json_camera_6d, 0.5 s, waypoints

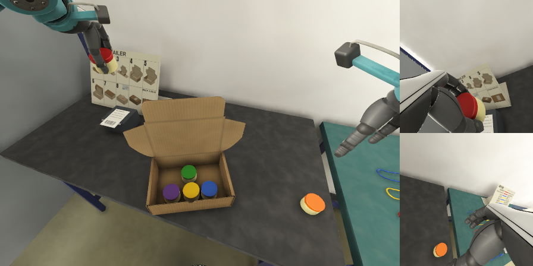R 298 17 305, -8 69 72, 88 -29 37, 85, tips 15 -3 124, 22 97 126, 4 97 126. L -248 -195 424, -4 51 86, 19 85 -50, 47, tips 15 -11 124, 21 -73 125, 4 -74 125. Base. Head 4 46. Camera 1375, 0 -69 -72
{"right": {"position": [0.298, 0.017, 0.305], "rotation": [-0.461, -0.668, 0.584, 0.884, -0.286, 0.370], "gripper": 0.085, "thumb": [0.015, -0.003, 0.124], "index": [0.022, 0.097, 0.126], "middle": [0.004, 0.097, 0.126]}, "left": {"position": [-0.248, -0.195, 0.424], "rotation": [0.981, -0.144, 0.130, 0.190, 0.846, -0.497], "gripper": 0.047, "thumb": [0.015, -0.011, 0.124], "index": [0.021, -0.073, 0.125], "middle": [0.004, -0.074, 0.125]}, "base": [0.000, 0.000, 0.000], "head": [0.072, 0.805]}

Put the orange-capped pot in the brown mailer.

{"right": {"position": [0.358, 0.060, 0.343], "rotation": [-0.198, -0.707, 0.679, 0.977, -0.085, 0.196], "gripper": 0.085, "thumb": [0.015, -0.003, 0.124], "index": [0.022, 0.097, 0.126], "middle": [0.004, 0.097, 0.126]}, "left": {"position": [-0.248, -0.195, 0.424], "rotation": [0.981, -0.144, 0.131, 0.190, 0.846, -0.498], "gripper": 0.032, "thumb": [0.015, -0.029, 0.122], "index": [0.020, -0.064, 0.123], "middle": [0.004, -0.067, 0.123]}, "base": [0.000, 0.000, 0.000], "head": [0.071, 0.804]}
